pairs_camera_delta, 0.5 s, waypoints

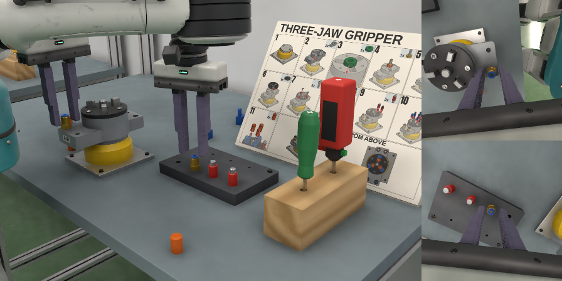R -33 13 909, 3 93 36, -90 -13 42, 31. L -295 -48 958, 4 93 36, -72 28 -63, 31. Base. Camera 414, -3 -93 -37

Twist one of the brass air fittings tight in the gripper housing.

L: position x=+0 y=+0 z=+0 rotation rx=-0.3 ry=-8.9 rz=-3.5 grip=-5 | base forward=+0 left=+0 turn_left=+0.0
